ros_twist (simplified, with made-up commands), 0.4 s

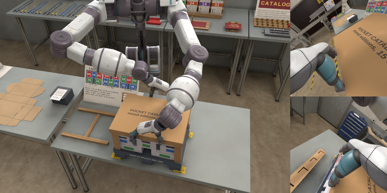R 536 138 974, -2 0 -100, 13 99 -1, 119, tips 26 -9 152, 30 130 153, 5 131 154. L 848 59 972, -2 0 -100, 18 98 0, 119, tips 19 8 151, 30 -132 152, 6 -130 155. Base. Camera 1681 117 2035, -74 -5 -67, -2 100 -5

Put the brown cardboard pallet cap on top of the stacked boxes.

right_twist: {linear: {x: -0.064, y: 0.017, z: 0.047}, angular: {x: 0.00, y: 0.00, z: 0.00}}
right_gripper: {position: 0.119}
right_thumb: {thumb_x: 0.009, thumb_y: -0.005, thumb_z: 0.002}
right_index: {index_x: 0.000, index_y: 0.000, index_z: 0.000}
right_middle: {middle_x: 0.005, middle_y: 0.002, middle_z: 0.000}
left_twist: {linear: {x: 0.062, y: -0.018, z: 0.044}, angular: {x: 0.00, y: 0.00, z: 0.00}}
left_gripper: {position: 0.118}
left_thumb: {thumb_x: 0.000, thumb_y: 0.000, thumb_z: 0.000}
left_index: {index_x: -0.005, index_y: 0.011, index_z: 0.005}
left_middle: {middle_x: 0.000, middle_y: 0.000, middle_z: 0.000}
cmd_vel: {linear: {x: 0.000, y: 0.000}, angular: {z: 0.000}}
